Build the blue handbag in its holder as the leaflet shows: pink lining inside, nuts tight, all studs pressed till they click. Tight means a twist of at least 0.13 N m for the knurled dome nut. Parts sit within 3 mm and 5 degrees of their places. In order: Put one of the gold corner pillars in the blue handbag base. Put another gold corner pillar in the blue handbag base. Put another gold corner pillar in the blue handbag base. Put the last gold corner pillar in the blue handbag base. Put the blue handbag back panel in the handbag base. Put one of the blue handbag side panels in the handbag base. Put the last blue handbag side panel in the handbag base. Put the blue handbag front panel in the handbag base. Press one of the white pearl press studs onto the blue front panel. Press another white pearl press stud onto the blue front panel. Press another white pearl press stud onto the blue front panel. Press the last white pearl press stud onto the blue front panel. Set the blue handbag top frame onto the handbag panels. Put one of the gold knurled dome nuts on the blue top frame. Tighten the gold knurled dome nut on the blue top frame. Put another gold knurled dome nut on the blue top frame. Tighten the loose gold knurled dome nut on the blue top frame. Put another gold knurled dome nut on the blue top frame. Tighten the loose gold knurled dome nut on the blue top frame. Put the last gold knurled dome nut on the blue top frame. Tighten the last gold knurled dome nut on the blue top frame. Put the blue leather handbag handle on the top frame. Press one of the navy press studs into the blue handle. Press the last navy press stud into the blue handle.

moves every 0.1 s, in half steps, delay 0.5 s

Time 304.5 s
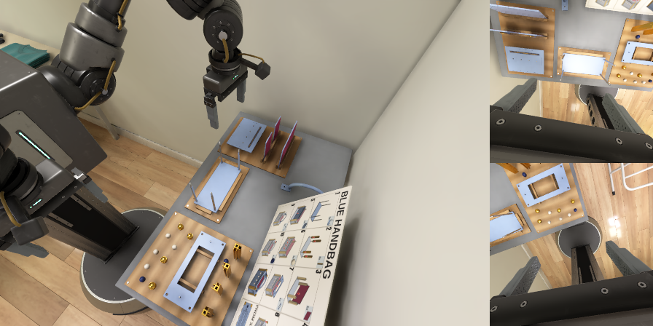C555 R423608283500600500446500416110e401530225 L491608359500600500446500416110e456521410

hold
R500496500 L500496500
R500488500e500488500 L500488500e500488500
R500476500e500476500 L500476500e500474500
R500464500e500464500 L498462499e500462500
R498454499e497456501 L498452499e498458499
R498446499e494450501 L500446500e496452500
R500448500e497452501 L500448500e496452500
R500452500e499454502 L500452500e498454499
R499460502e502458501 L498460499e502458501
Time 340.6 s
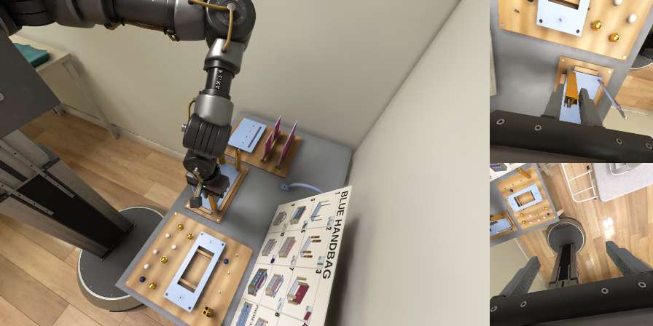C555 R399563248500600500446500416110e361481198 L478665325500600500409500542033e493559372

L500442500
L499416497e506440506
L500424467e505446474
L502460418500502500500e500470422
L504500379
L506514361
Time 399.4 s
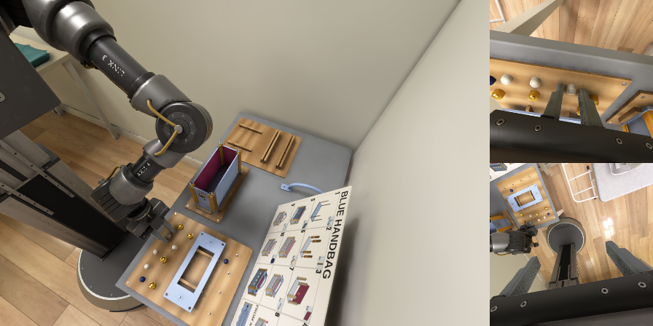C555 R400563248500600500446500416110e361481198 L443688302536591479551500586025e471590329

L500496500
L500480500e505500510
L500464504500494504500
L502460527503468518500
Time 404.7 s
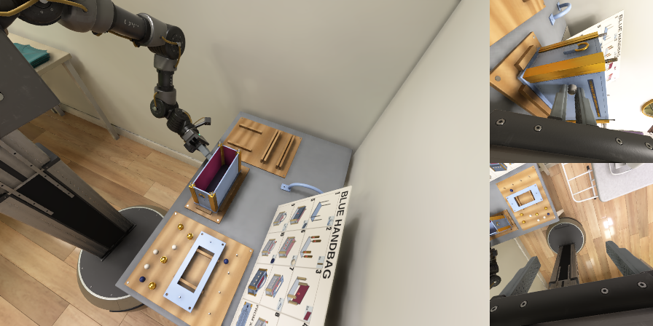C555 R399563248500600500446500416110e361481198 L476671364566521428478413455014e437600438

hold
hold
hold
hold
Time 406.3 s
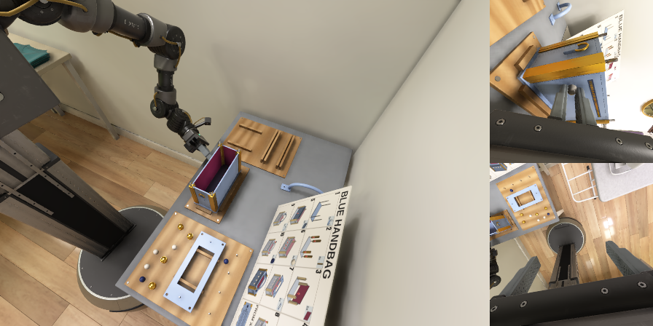C555 R399563248500600500446500416110e361481198 L476671364566521428478413455014e437600438

hold
L497500501500500500514
L497500501500500500512
hold
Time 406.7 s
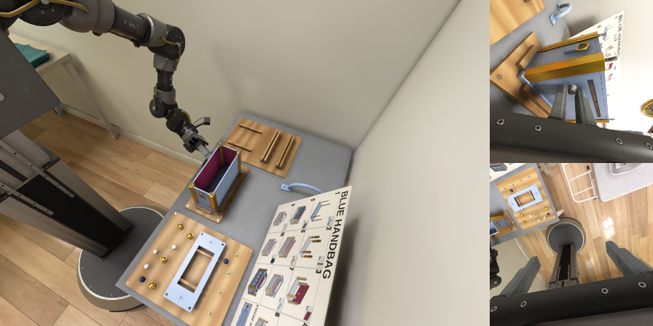C555 R399563248500600500446500416110e361481198 L475671364566521428478413455014e436600438

L500498500
L492498505
L476500511
L453486515503508499500
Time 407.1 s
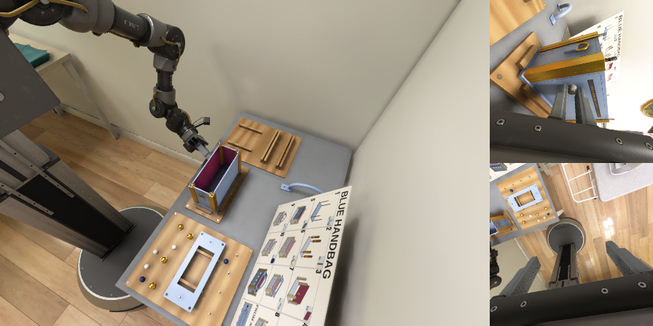C555 R399563248500600500446500416110e361481198 L475671364566521428479413455014e436600438

L433458512511522498500
L423428505519534496500
L418408498523544493500
L416398494527552491500
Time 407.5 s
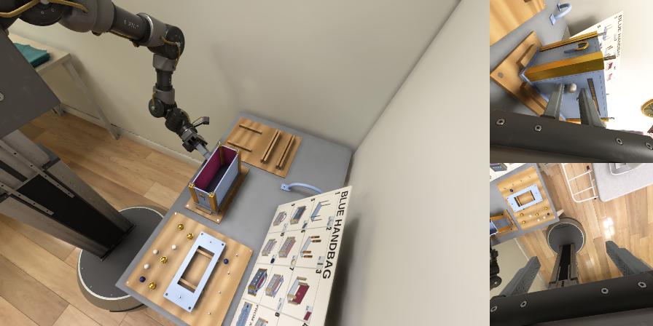C555 R399563248500600500446500416110e361481198 L474671365566521428478413455026e436600438

L416394491528556489500
L421410483529560488500
L431436470531566484500
L448470455533576481500
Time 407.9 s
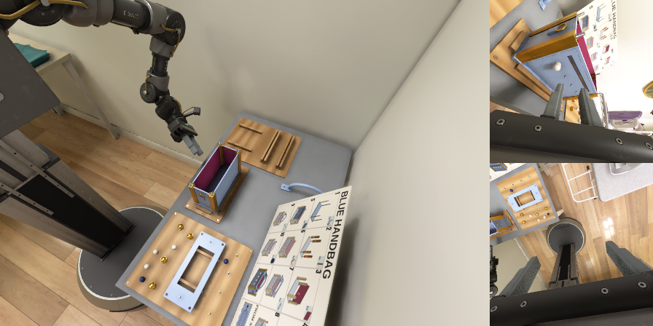C555 R399563248500600500446500416110e361481198 L460661367554527420469418451026e437591444

L467506443536582478500
L483530437538586474500
L493542436537586472500
L499546438537586469500
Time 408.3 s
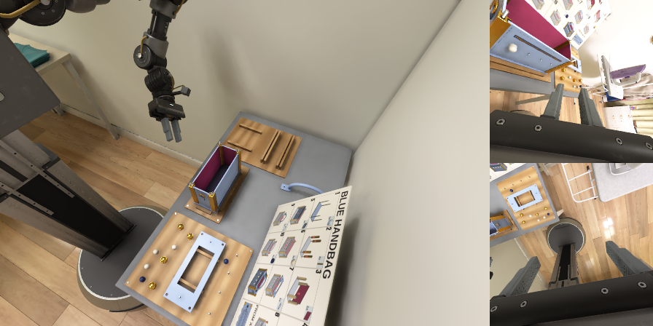C555 R399563248500600500446500416110e361481198 L444642364524542412445432452026e447563451

L503550436535590463500e566624412
L508552432535594456500e589634365
L513552428533596452500
L517554421531600448500e601604280
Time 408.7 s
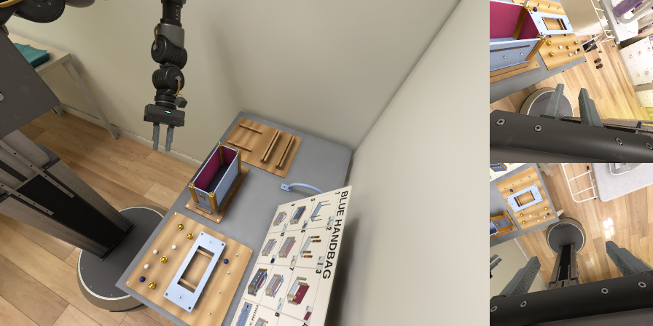C555 R399563248500600500446500416110e361481198 L438645351482564426412455483026e453556448

L521552419527602446500e597552256
L522550414522604443500e588500236
L524548414518602443500e564462237
L526548415514600440500e531446240
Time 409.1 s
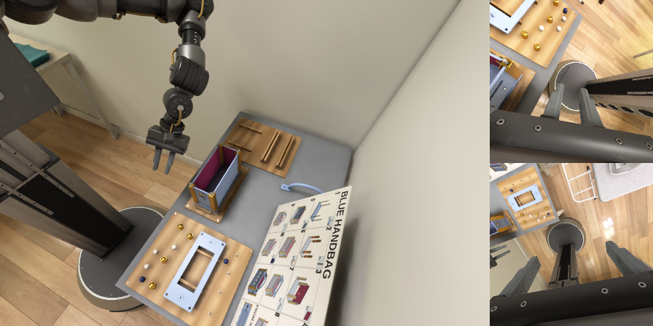C555 R399563248500600500446500416110e361481198 L438654340466583455407476527026e463575434

L528544411507600441500e493452263
L529544410503600440500e461482304
L524540411498594444500e448512362
L519536415495588449500e447526404
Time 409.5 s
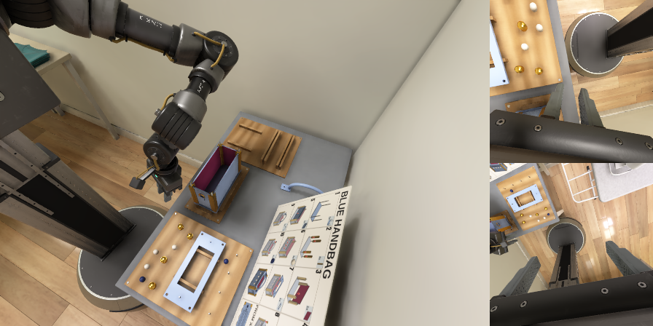C555 R400563248500600500446500416110e361481198 L441665324481598490441497581026e482587389

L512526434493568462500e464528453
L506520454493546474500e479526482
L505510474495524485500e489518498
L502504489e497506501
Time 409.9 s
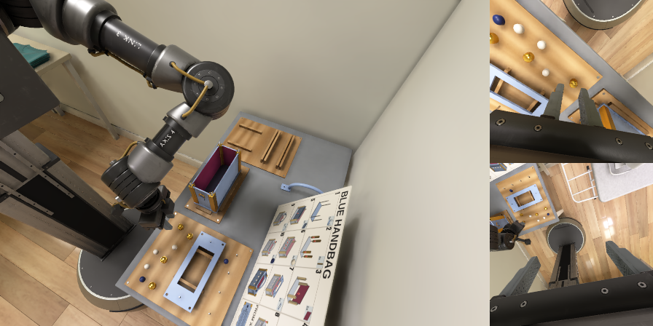C555 R399563248500600500446500416110e361481198 L447674306518598495508503600026e483579343

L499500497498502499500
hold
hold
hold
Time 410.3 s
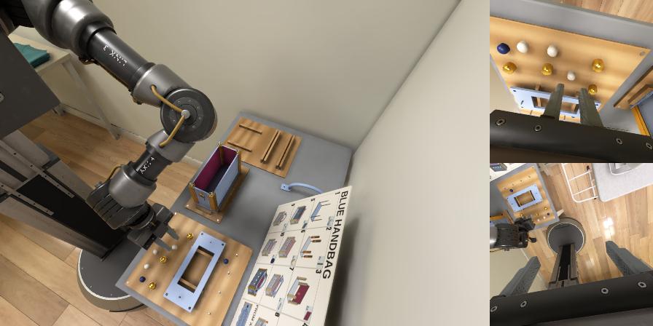C555 R399563248500600500446500416110e361481198 L449680293536591479551499586026e474585330

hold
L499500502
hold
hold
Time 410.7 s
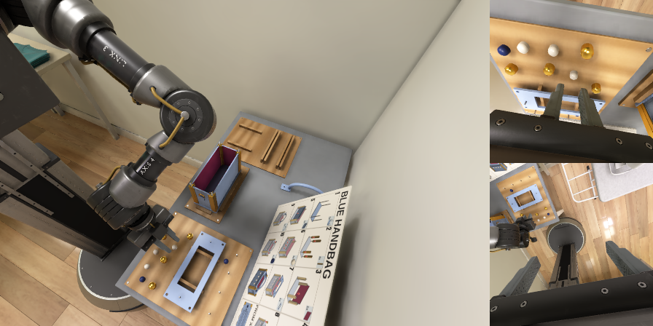C555 R399563248500600500446500416110e361481198 L449680293536591478551500586026e474585330

L499516502
L499532502
L499540502
L499536502
L499524502
L500508500499500502474
hold
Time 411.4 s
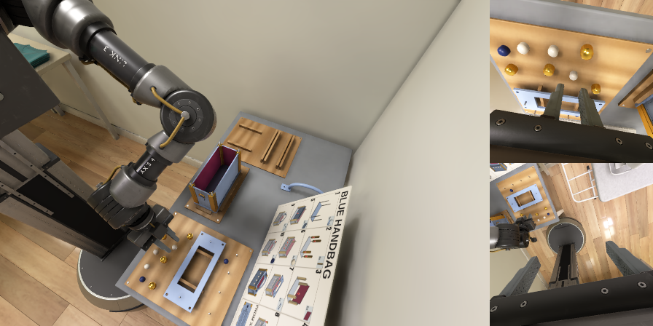C555 R399563248500600500446500416110e361481198 L449681293536591478551500586026e474585330

L500498500500500500500
L500500500
hold
hold
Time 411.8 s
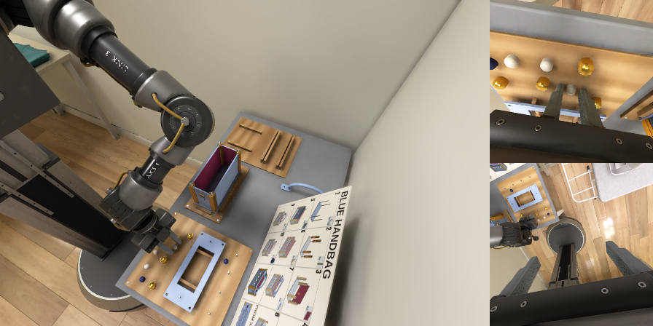C555 R399563248500600500446500416110e361481198 L449688293537591479551500586026e473589332

L500496500
L499482502
L498464506501494503500
L492460523503468518500e511484505
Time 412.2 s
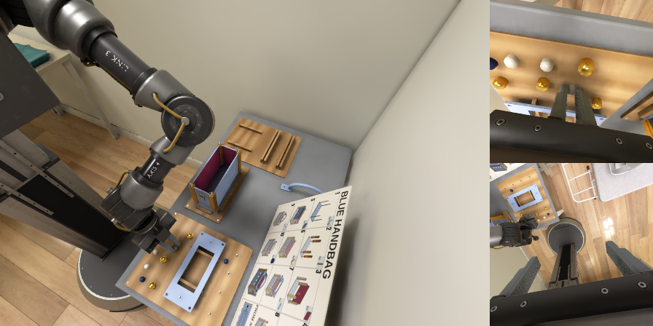C555 R399563248500600500446500416110e361481198 L449688293536591478551500586014e473589332

L483464546506438535500e519480515
L474468559508414548500e533466530
L470468566508402555500e542470565
L465470566503400559500e546480606
L463470564497398560500e543498648
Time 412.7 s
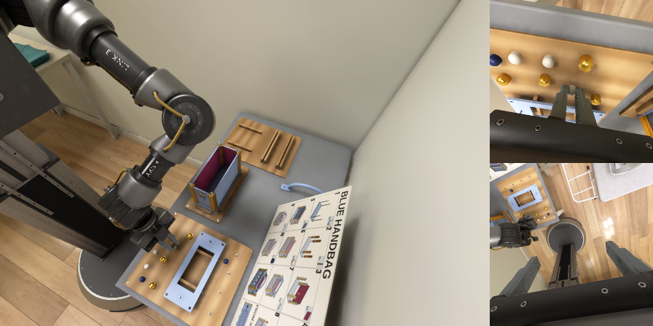C555 R399563248500600500446500416110e361481198 L449683294535591480548501588014e475587333

L465466558490396560500e527510681
L466464557486398560500e508512702
L471464553481398556500
L473464549476398556500
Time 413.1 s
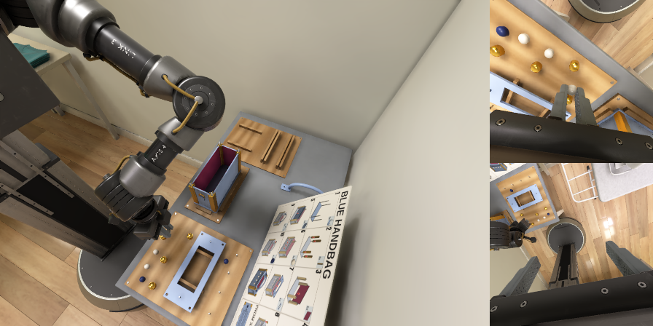C555 R399563248500600500446500416110e361481198 L444677304514599496499505600014e480583339

L481466545471398553500
L494470543468396551500
L514482542464396546500e404480676
L533494540459396542500e408482636
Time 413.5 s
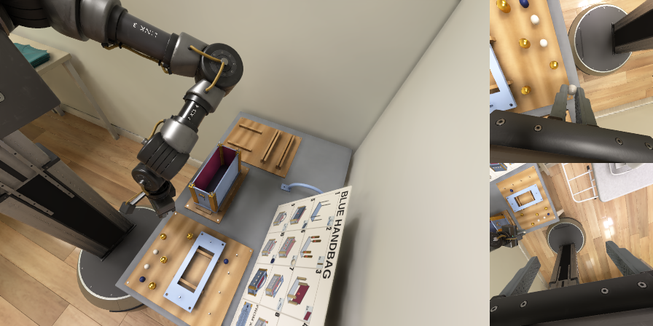C555 R400563248500600500446500416110e361481198 L437671316478597488434495575014e486583372

L552506541455394537500
L565512544452396534500
L569516549450396530500
L570518554451396525500
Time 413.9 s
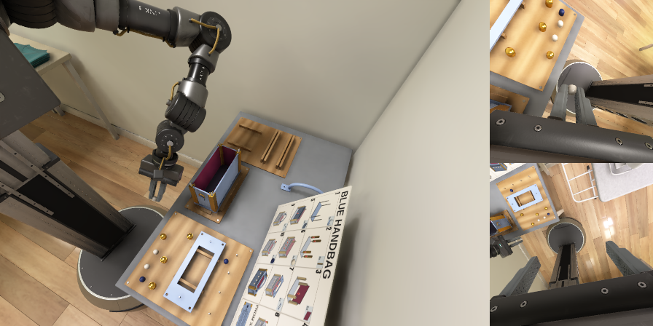C555 R399563248500600500446500416110e361481198 L434664326468578446406468510014e470582422

L566518556451398521500
L560516555453406515500
L543512544463426510500
L527508532475448505500
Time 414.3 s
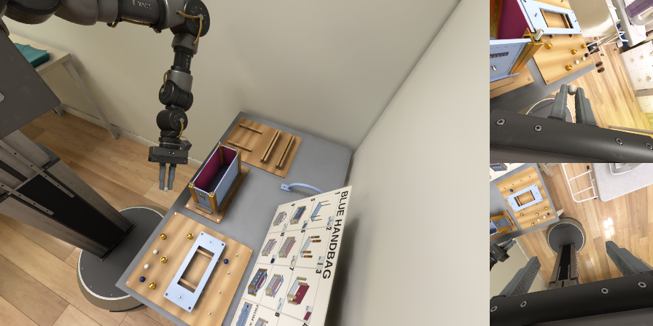C555 R399563248500600500446500416110e361481198 L442664332496555416424444466014e457583435

L514504519487472501500
hold
hold
hold
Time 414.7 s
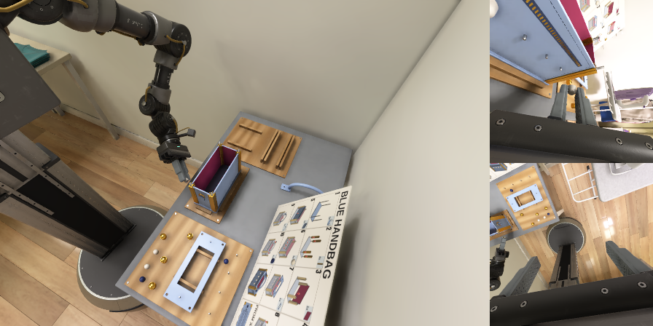C555 R399563248500600500446500416110e361481198 L456668344553527419469418453014e435604435

L505504489e509506489
L510510478
L514510471
L514510474
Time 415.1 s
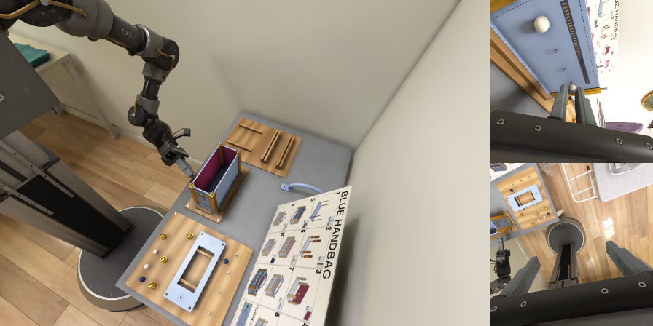C555 R399563248500600500446500416110e361481198 L459668347565521427478413455014e430608434

L514506483
L511502490
L510500495
L509498496
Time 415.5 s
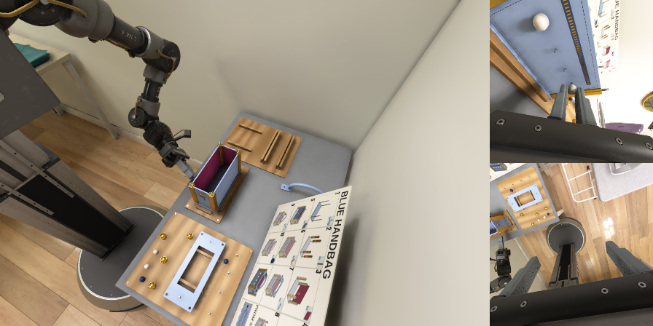C555 R399563248500600500446500416110e361481198 L460669345566521428478414455014e431610432

L509500496
L509500496499500502500
L508500495
hold
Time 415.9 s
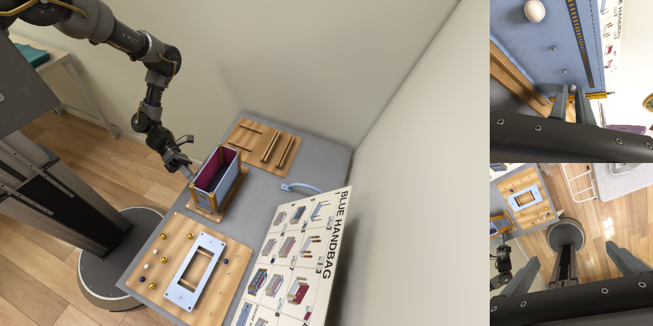C555 R399563248500600500446500416110e361481198 L462671341566521428478414455014e432611429

hold
hold
hold
hold
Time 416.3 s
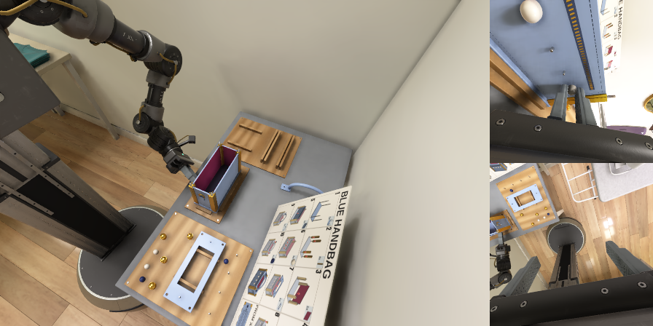C555 R399563248500600500446500416110e361481198 L464671340565521427478413455014e433611429

hold
hold
hold
hold
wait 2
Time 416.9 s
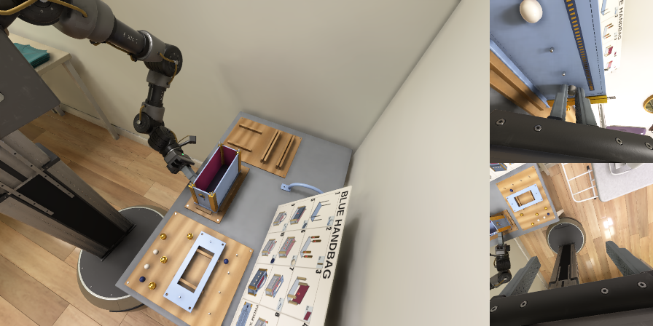C555 R399563248500600500446500416110e361481198 L464671340565521427478413455014e433611429

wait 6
L503500499
hold
hold
L497500501
L493500503
hold
L496500502
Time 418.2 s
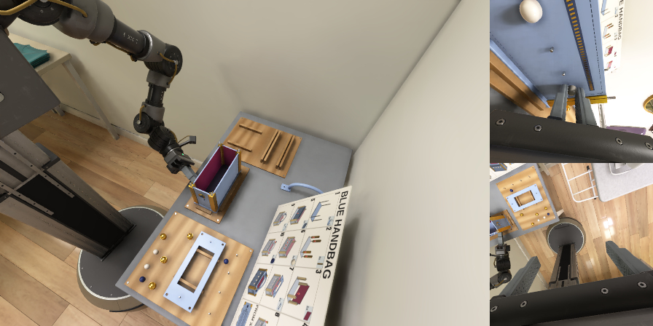C555 R399563248500600500446500416110e361481198 L464671340565521427478413455014e433611429

hold
hold
hold
L500500500500500500515
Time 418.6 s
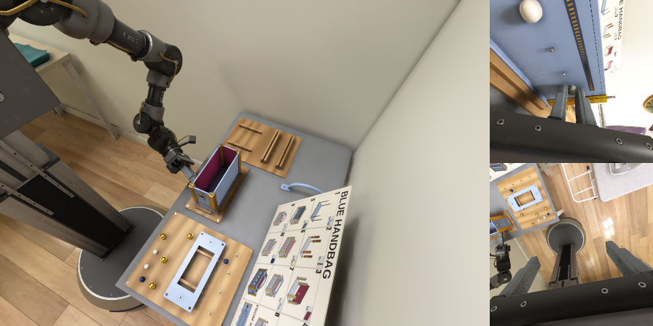C555 R399563248500600500446500416110e361481198 L464671340565521427478413455014e433611429

L500500500500500500512
hold
hold
hold
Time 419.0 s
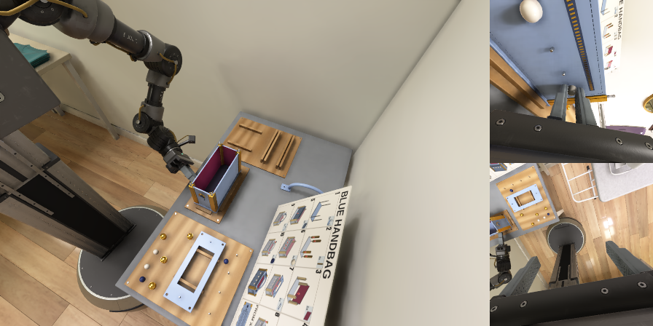C555 R399563248500600500446500416110e361481198 L464671340565521427478413455014e433611429

hold
L490500505
L473500513
L448502512508516498500
L428504501523544493500
L412508489538572489500e570430528
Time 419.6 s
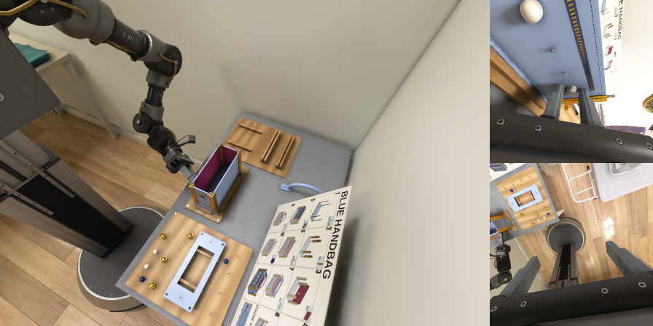C555 R399563248500600500446500416110e361481198 L464671341565521427478413455026e433611429

L405512482547590482500e591414521
L401514480553600477500e594412508
L401514484552604474500e586424496
L406512483550606470500e581442478
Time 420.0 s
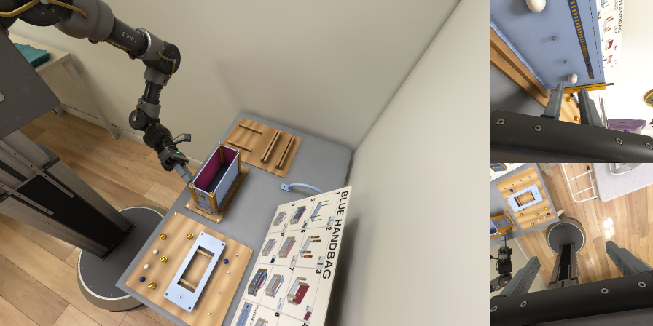C555 R399563248500600500446500416110e361481198 L456671342560524424474415453026e431610431

L418512480546608465500e580466454
L441512469544608461500e584490421
L468512458541606458500e592510378
L494512446537606453500e601516332
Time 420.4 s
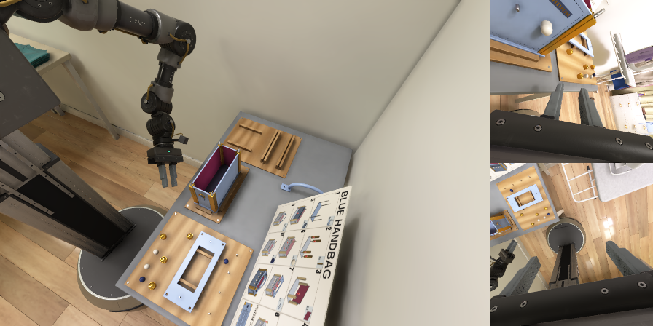C555 R400563248500600500446500416110e361481198 L435674338507550414431440460026e450592435

L509512442534606451500
L520510435531606448500
L527508432527606443500
L529506428522604440500e520482239
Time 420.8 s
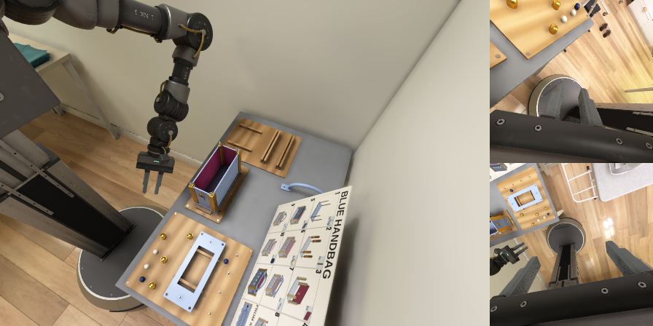C555 R399563248500600500446500416110e361481198 L423676334472573438406465501026e461589427

L530506427514604440500e483476252
L531504422510604440500
L531502418506604439500e437470298
L528500416500602441500e425464321
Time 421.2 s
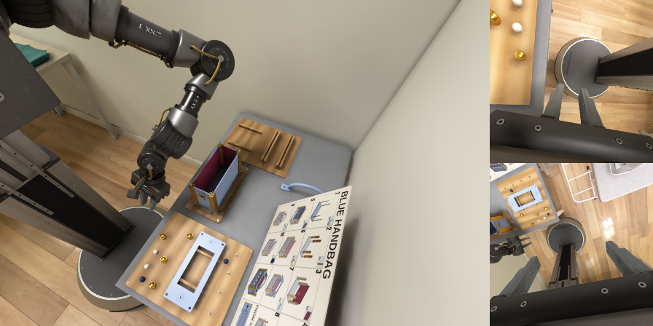C555 R400563248500600500446500416110e361481198 L425679320473595483427492568026e481591377

L527498417496596443500e424472359
L522498429492580452500e436484404
L516498446494558465500e457496444
L511498469495536478500e475500472
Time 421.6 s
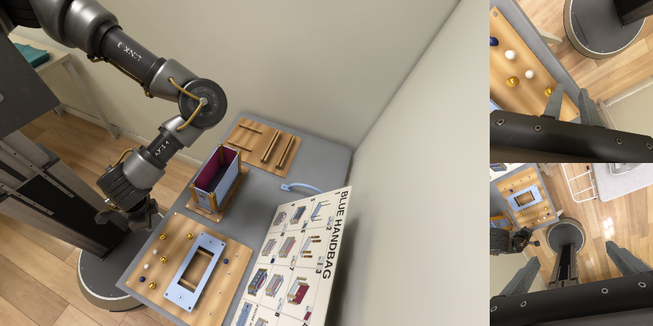C555 R399563248500600500446500416110e361481198 L430680307503600497481503598026e478588343

L503498488e489502488
hold
hold
hold
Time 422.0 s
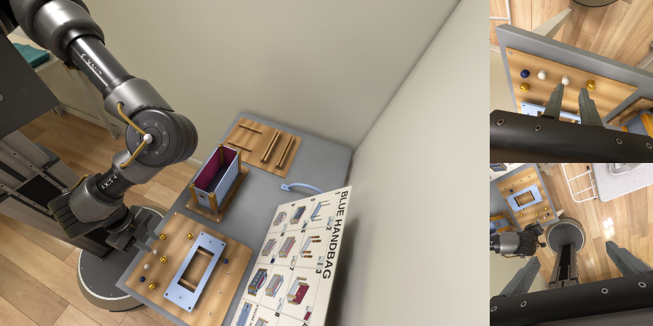C555 R399563248500600500446500416110e361481198 L434680292532593483542502591026e465583315

L501516498
L500532500
L502540501e503532525
L502536501e505536534
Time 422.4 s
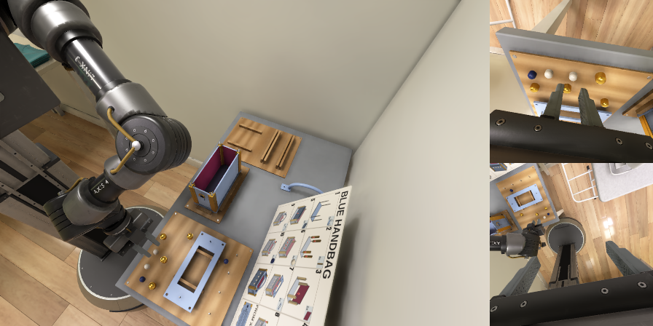C555 R399563248500600500446500416110e361481198 L435680289536591479551500586026e462583311

L502522501e506526528
L499508502500502500474e502512511
L500500500e503500502
L500500500500500500500
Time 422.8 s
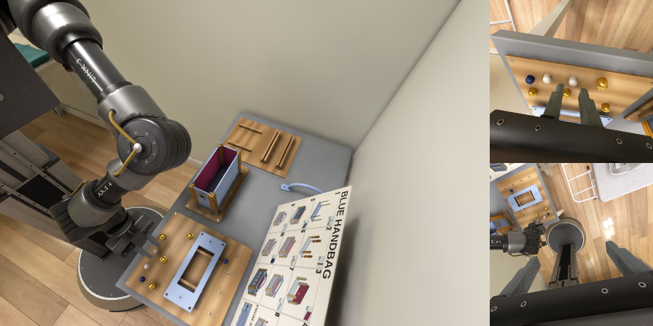C555 R399563248500600500446500416110e361481198 L435684289536591479551500586026e461585312

hold
L500496500
L499480502
L498464506500494504500
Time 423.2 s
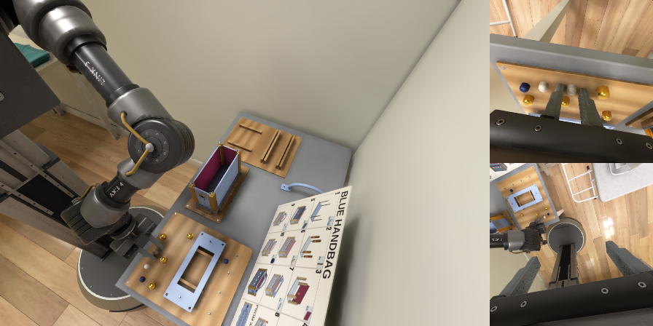C555 R399563248500600500446500416110e361481198 L435688290536591479552500586019e462590317

L499458531503468518500
L500462555507438533500e548458526
L500466578508414548500e569452559
L498468584506404554500
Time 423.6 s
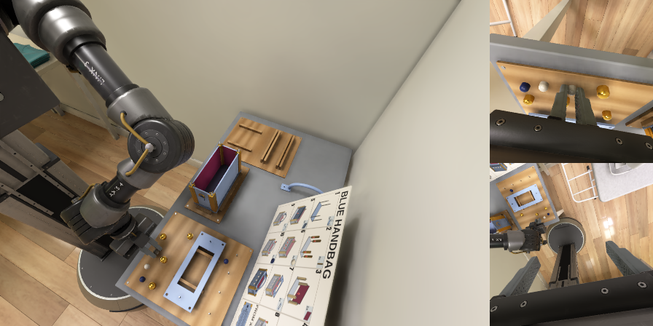C555 R399563248500600500446500416110e361481198 L436687289536591479551500586014e462590317

L494466587502398560500
L494464584497398560500e576496703
L494462579490398560500e554498731
L495462578485398557500
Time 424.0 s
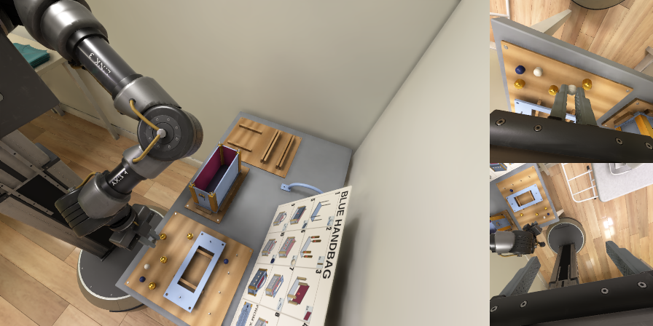C555 R399563248500600500446500416110e361481198 L435679299523597492517504599014e471582322

L499460573481396556500
L503462569476396556500
L515472562471398553500
L528482561467398548500
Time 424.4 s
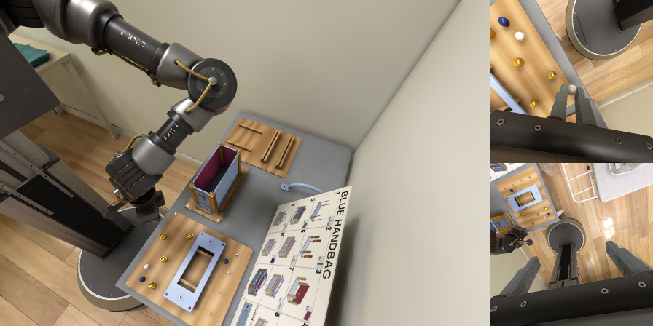C555 R400563248500600500446500416110e361481198 L434672316486599494447498585014e486580359

L547496561462396545500e403466670
L561506560459394542500
L570512561455394537500
L573514564453394532500
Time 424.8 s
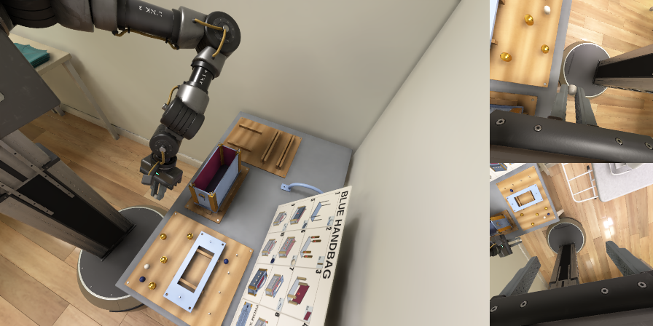C555 R400563248500600500446500416110e361481198 L434665328466588466410481539014e483579397

L576514570451394528500
L575514576449396524500
L569514578449400520500
L561512572453408515500
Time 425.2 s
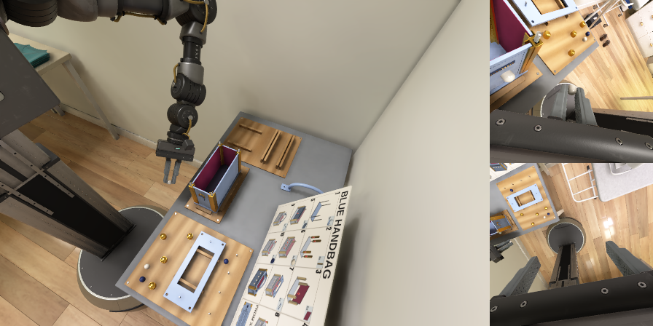C555 R399563248500600500446500416110e361481198 L443664339481565426413454482014e466574432

L545508555463428510500
L527506539475450505500e437556495
L515504521487474501500e460530500
hold
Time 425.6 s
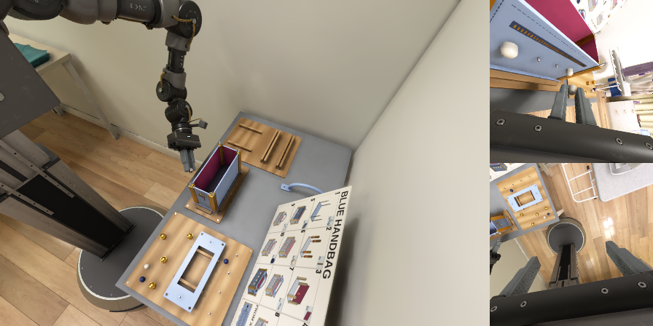C555 R399563248500600500446500416110e361481198 L458667353530538412451427452014e452583439

hold
hold
hold
L505504489e494506498
